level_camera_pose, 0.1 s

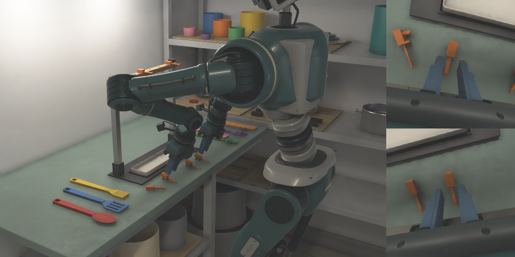R 40 641 1581, -31 93 20, 52 -1 86, 22. L -72 644 1410, -32 92 21, 52 -1 85, 22. Base. Camera 694, 0 33 94, 100 0 0
R510660645469593520552499586022 L482661602468592521552499585022 B500500500

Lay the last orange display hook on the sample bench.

R509648647469593520552499586026 L482649604469593521552499585026
